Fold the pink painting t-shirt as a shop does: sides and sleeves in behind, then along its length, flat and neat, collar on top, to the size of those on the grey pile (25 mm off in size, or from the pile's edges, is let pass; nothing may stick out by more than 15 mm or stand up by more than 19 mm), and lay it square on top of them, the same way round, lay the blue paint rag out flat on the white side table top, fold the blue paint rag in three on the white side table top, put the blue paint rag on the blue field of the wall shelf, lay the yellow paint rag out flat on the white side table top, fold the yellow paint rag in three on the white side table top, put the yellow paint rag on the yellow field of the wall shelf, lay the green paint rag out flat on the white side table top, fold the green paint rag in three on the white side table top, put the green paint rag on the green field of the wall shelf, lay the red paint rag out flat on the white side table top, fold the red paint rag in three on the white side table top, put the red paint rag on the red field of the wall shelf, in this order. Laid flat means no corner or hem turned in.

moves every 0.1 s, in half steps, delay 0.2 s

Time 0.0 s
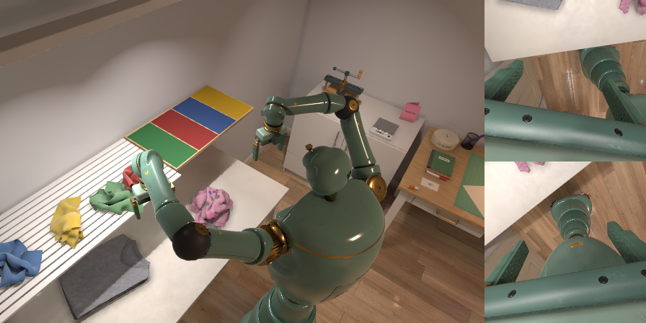C544 R547728495500600500584500554110e616681516 L450735428500600500585500553110e487682367

hold
B502499505
B506496517
B511492533
B517490548
B521488559
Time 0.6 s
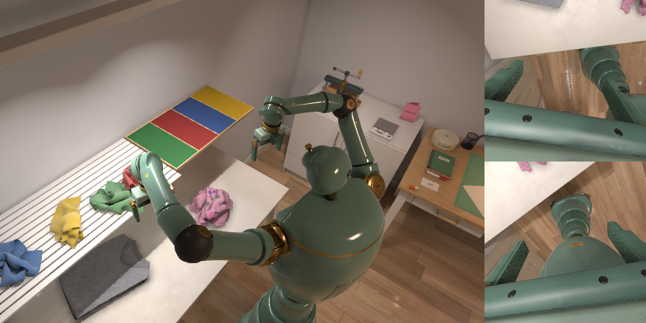C544 R545728495500600500582500557110e614681518 L450735425500600500583500556110e489682366

B523486565
L500500500 B523486566
B522487562
B519488554
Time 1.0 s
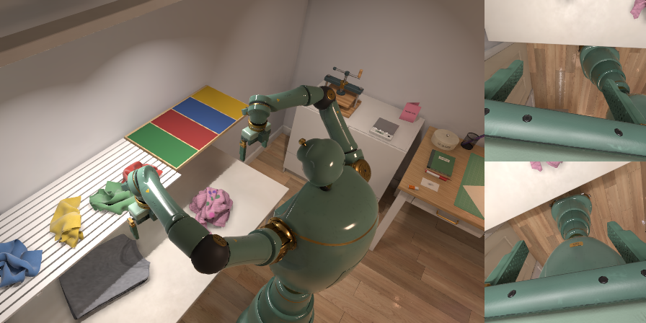C544 R530728496500600500569500573110e592681532 L451735408500600500569500572110e503682357

R502498499 B514490542
B509494526
hold
hold
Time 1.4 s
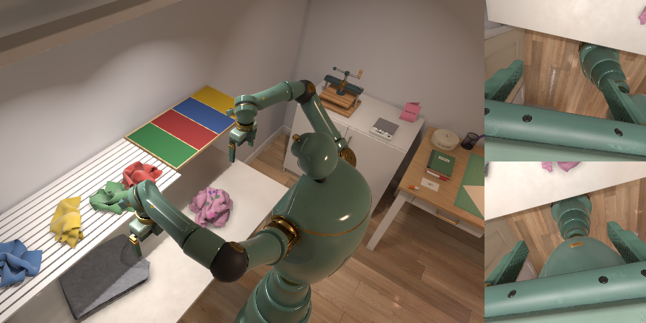C544 R521728495500600500559500581110e579681538 L454735398500600500560500580110e511682354

hold
hold
hold
hold
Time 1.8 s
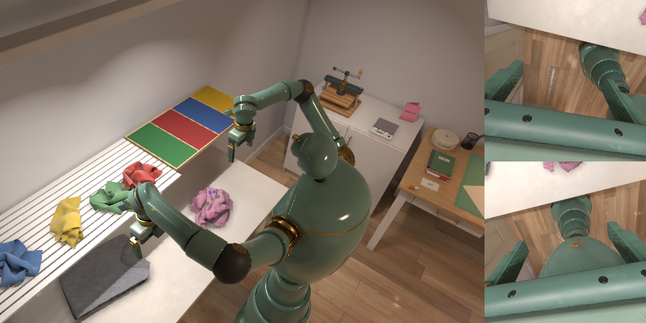C544 R521728494500600500558500581110e577681539 L454735396500600500559500581110e512682353

R500508500e498510501 L500508500e502502503
R500520500e496524505 L500520500e503512505
R500532500e496536505 L500532500e503528505
R500542500e494544506 L500540500e501540502
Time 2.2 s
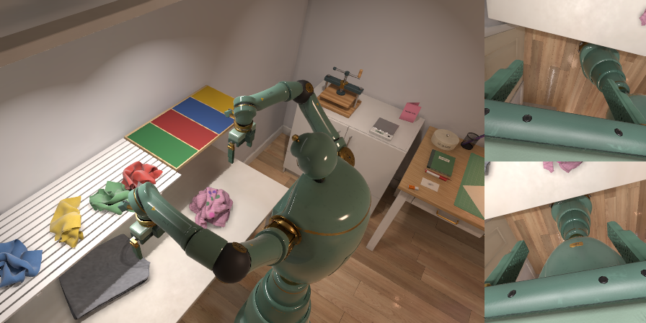C544 R520730495500600500558500581110e577683539 L454738397500600500559500581110e512683354

R500550500e492548510 L500550500e497546499
R500550500e492548510 L500552500e496546498
R500546500e494546509 L500546500e497544499
R501540502e494542506 L501538502e498542501
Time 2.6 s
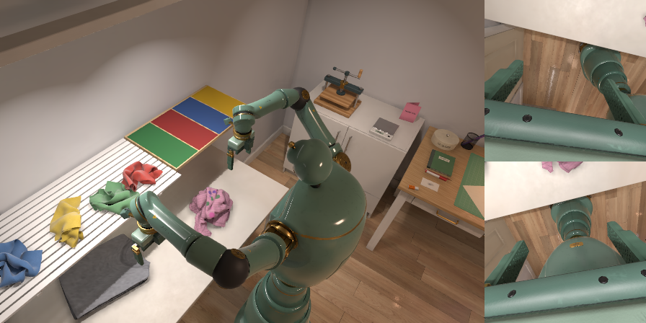C544 R520741495500600500558500581110e575694541 L454749397500600500559500581110e512693354

R501538502e494542506 L503538501e498542501
R500540500e493544507 L502540499e498542501
R502542499499500498500e493544507 L500542500e498544501
R502544499e494544509 L500544500e496546500
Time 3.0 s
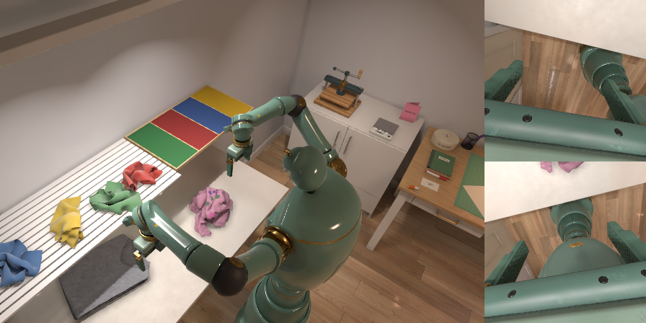C544 R520750495500600500558500581110e574703543 L454757397500600500559500581110e512702354

R500542500e494544509 L500542500499500498500e497544499
R500538500e493542507 L502538499e498542501
R503538501e494542509 L503538501e500544500
R503540501e494544509 L502540499e499546498
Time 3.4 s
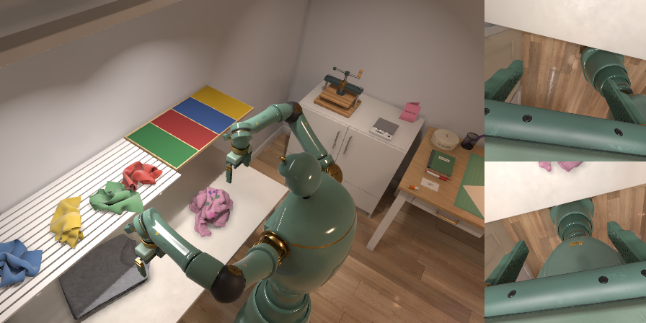C544 R520759495501600500558500581110e572713544 L454767397501600500559500581110e511712354

R502540499e491544508 L500540500e499546498
R502538499e493542507 L502538499e501546497
R502530499501500502500e494536506 L502530499e504542500
R503516498e497524502 L502516499501500502500e504528500
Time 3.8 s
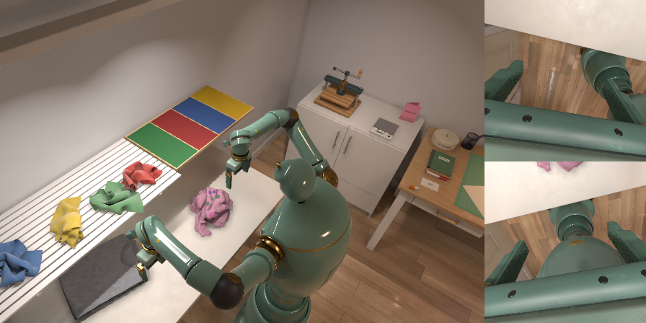C544 R520767495501600500559500581110e571720546 L454775397501600500559500581110e511720353

R503504498 L503504498
hold
hold
hold
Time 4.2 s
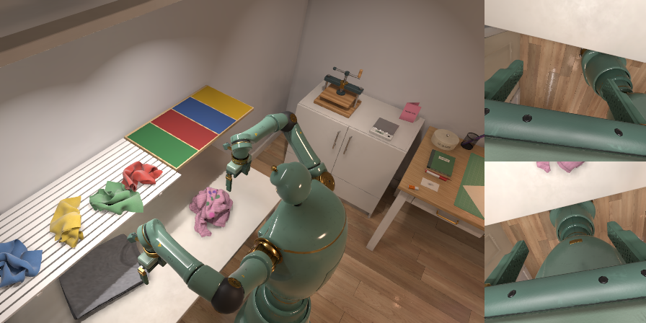C544 R521770495500600500559500581110e570725546 L454778397500600500559500581110e512726353

hold
hold
R501500497
R500502493496502500500
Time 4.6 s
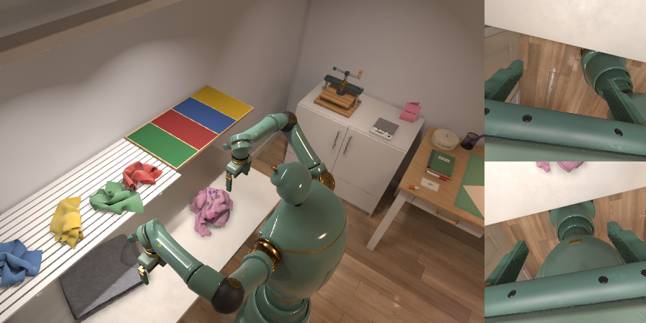C544 R520770495500600500558500581110e570725546 L454778397500600500559500581110e512726353

R499506487490506499500e499506506
R500508481485508498500
R500508474480510498500e499510510
R498508466476514499500e501508509
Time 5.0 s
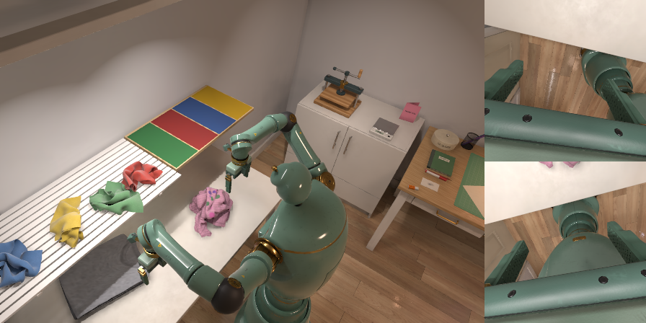C544 R520771492501600493561505579110e569727547 L454778397500600500559500581110e512726353

R500506458472518496500e498512513
R500502451465522493500e498518515
R497498443458528489500e497522518
R495492439453534485500e497524521
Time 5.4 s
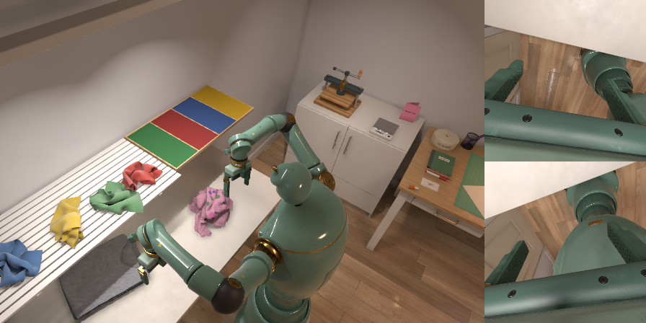C544 R520772484501597476570517570110e569728549 L454778397500600500559500581110e512726353

R495480435448540481500e498526523
R493470432442544475500e499530524
R486458436438550465500e499532524
R476446442433554457500e499534524
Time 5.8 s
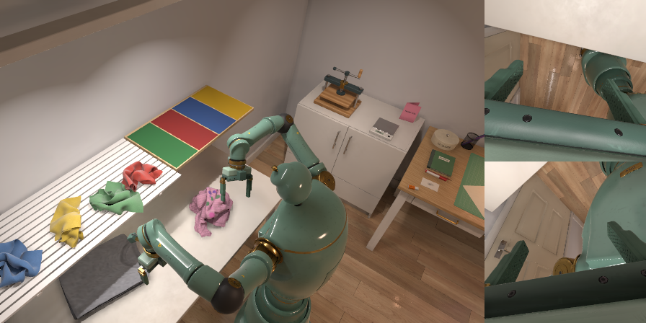C544 R519770470501582443588526540110e568733553 L454778397500600500559500581110e512726353

R466438453432556451500
R454432467428562441500e500540526
R440430488424564432500
R426434510424564423500e504540526
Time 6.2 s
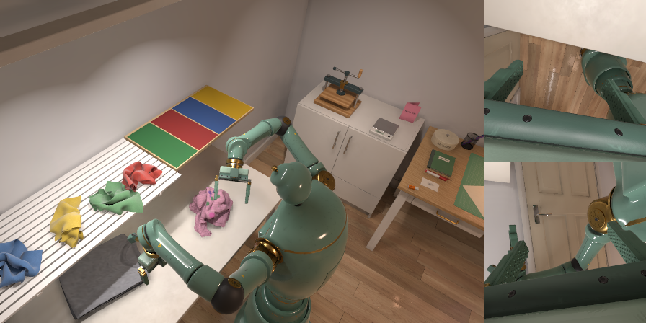C544 R512757458492546412600501492110e568740557 L454778397500600500559500581110e512726353

R414448532422562417500
R405466555418564410500
R403492575417564405500
R403522591417562405500
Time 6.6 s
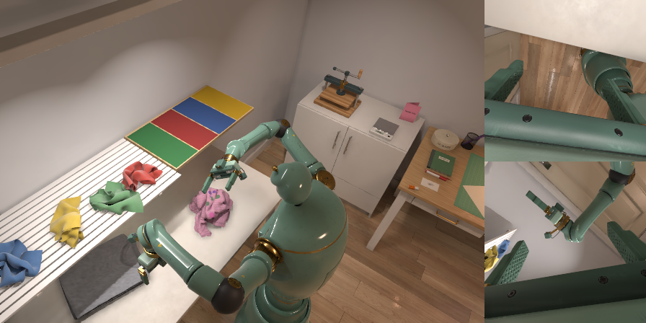C544 R495745462462506408567433468110e568747562 L454778397500600500559500581110e512726353

R411554603419562404500
R425584610420564402500
R448610610424564404500
R471634608427564406500e511548517
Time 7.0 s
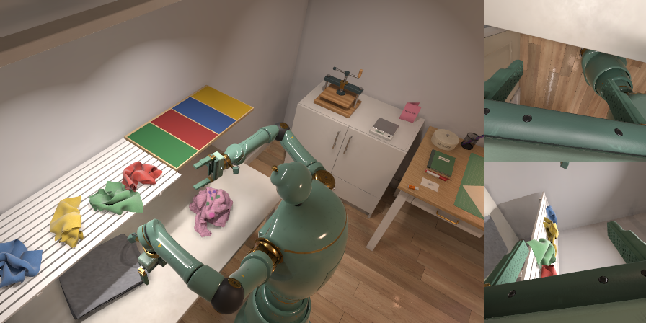C544 R474752483424499435494401509110e570756567 L454778397500600500559500581110e512726353

R496648599434564409500
R523656587440566410500e510538513
R548656574449564414500e509536511
R567646562458560420500e510532508
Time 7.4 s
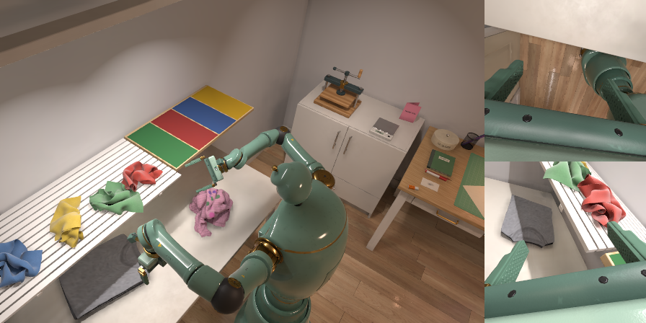C544 R471787508412539472454451574110e573767571 L454778397500600500559500581110e512726353

R584634551467558424500e511528507
R596622541473554427500e510526505
R602604531480550434500e509524506
R601588526486544440500e508522505
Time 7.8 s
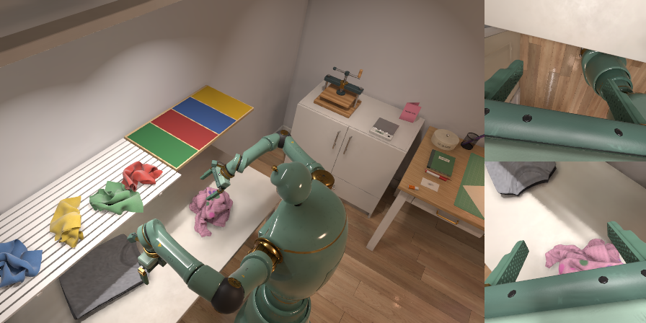C544 R486813518434574488474492596110e575773573 L454778397500600500559500581110e512726353

R598570521492538446500e507520503
R593554517495532451500e508518502
R584542514499526456500e506516501
R573534511500522462500e504514500
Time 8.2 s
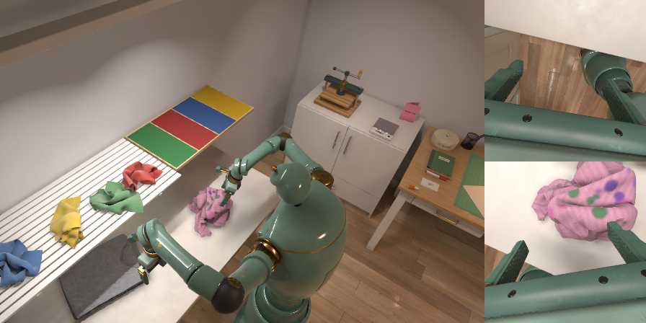C544 R508831523467594496505507600110e578779574 L454778397500600500559500581110e512726353

R562526509503518470500e503512501
R549516507502514477500e503508501
R539512506502510480500e503508501
R528508504500506486500
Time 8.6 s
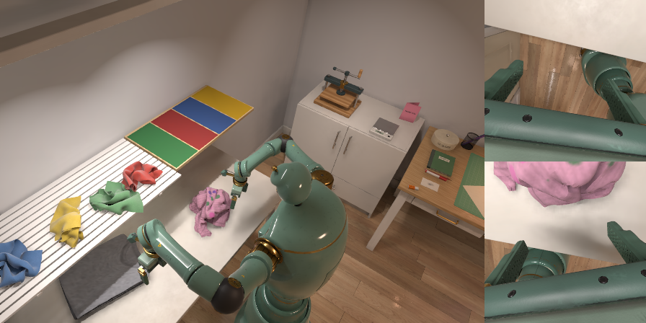C544 R523838525491600499522503597110e580782575 L454778397500600500559500581110e512726353

R515504502500504493500
hold
R502498499502500499500
hold
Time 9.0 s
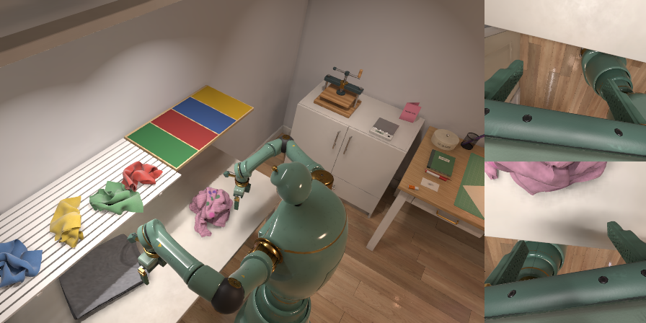C544 R528839526500600500527501596110e581783575 L454778397500600500559500581110e512726353

hold
R500500500
L502502499
L499512494503496498500
L497524488505492497500e491528482
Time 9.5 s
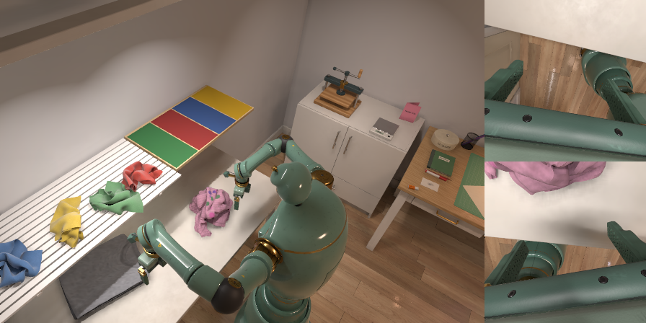C544 R527839526500600500526500596110e580782575 L454778397500600500559500581110e512726353

L497540480507490493500
L497556480509490492500e484556467
L499570487511488491500e478570464
L501584497511488488500e472582466
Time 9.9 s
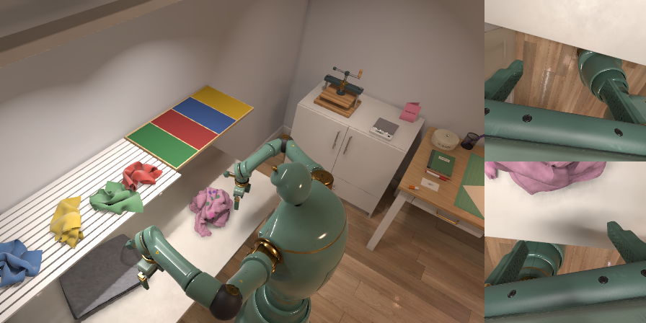C544 R528839526500600500526500596110e580783575 L454783394503600504555495583110e510731349

L503596512511490484500e464594473
L507606531511494484500e456604485
L512608554509498485500e452606499
L518606578507502484500e443608514
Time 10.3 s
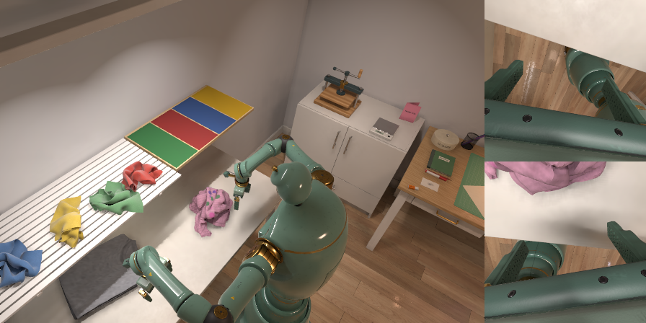C544 R528839526500600500526500596110e580782575 L454805394513598514546481587110e502755342

L524600598505508485500
L530590616505516490500
L539580631503520493500e431590571
L545562637499524498500e430568588
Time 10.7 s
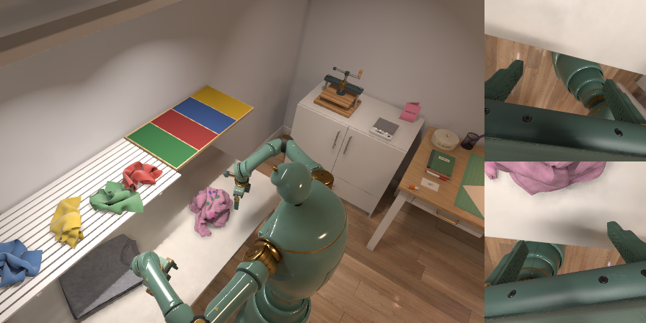C544 R527839526500600500526500596110e581782575 L458827413525595518547471584110e488778349

L548544637497526507500e433550601
L553532627496528512500e442536604
L556522620495530515500e447520611
L552512607497528518500e458506606
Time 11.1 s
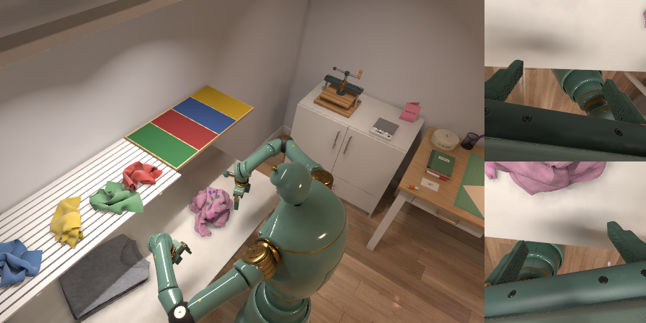C544 R527839526500600500526500596110e580782575 L467841442528595512562473574110e473791371

L549506594497526521500e468496600
L543502577497522521500e477486592
L538500561498520520500
L530498548500518519500e489482566
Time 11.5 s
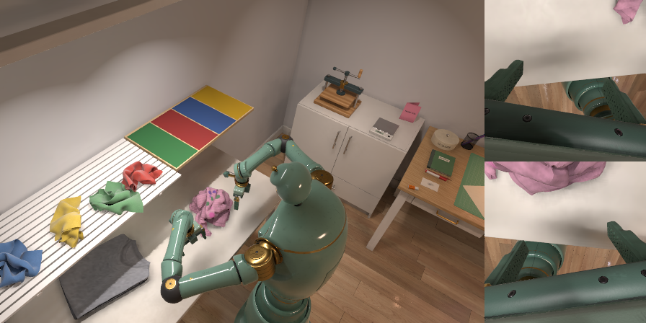C544 R527839526500600500526500596110e580782575 L479843465515599503579486560110e466790394

L523498537499516517500
L516498525498510513500
L511498514500506507500e499488522
hold
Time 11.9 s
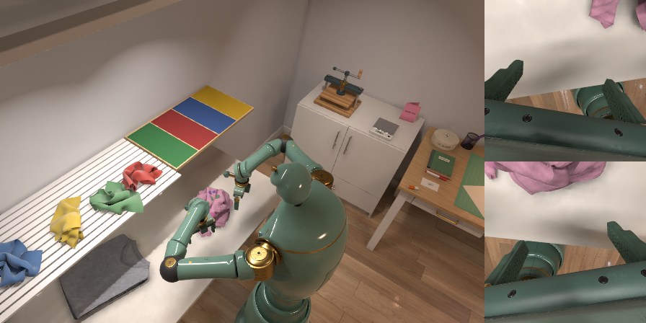C544 R527839526500600500526500596110e580783575 L484843474503600500586497550110e464787404

hold
hold
hold
hold
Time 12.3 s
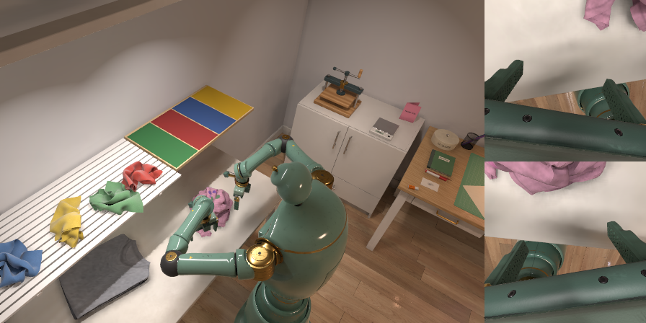C544 R527839526500600500526500596110e580782575 L485843476500600500588500548110e464786407

hold
hold
L502498499
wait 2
L497508511500496500497
L497520525500492500489
L496532543500490500500
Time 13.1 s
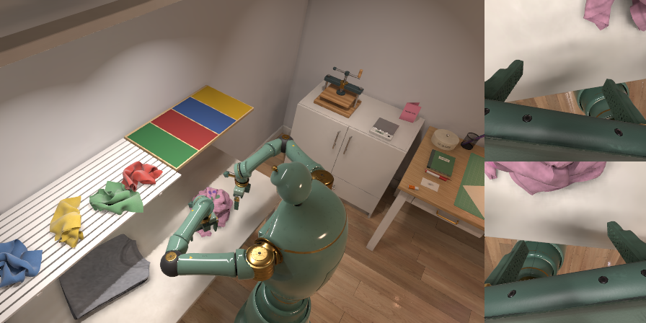C544 R527839526500600500526500596110e580782575 L485843476500600500588500548110e464786407

L494540555500486500493
L494546558500484500500
L492548559501484502492
L494548558503484501500
